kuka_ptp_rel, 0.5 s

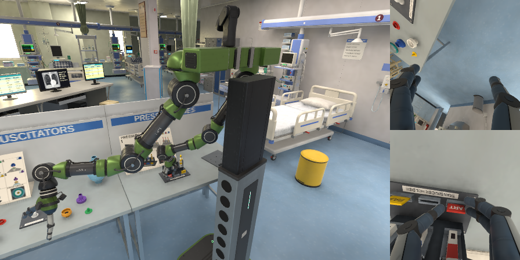R joints -43 22 48 -32 -96 -43, 457 36 804, 7 -1 -100, -3 100 -1, 37, tips 0 -28 145, 12 25 146, -12 28 147. L joints 63 33 61 -27 -97 -37, 320 820 986, 18 44 -88, -89 -30 -34, 126, tips 0 75 145, 12 -73 147, -12 -73 147. Torso joints 771. Base. Camera -603 794 1717, 67 -63 -39, -68 -73 2

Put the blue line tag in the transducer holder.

R: PTP_REL {A1 0.42, A2 -2.85, A3 7.79, A4 -0.53, A5 -3.95, A6 -3.01}
R: GRIP(38.3)
L: PTP_REL {A1 0.01, A2 -0.04, A3 0.08, A4 0.00, A5 -0.03, A6 -0.03}
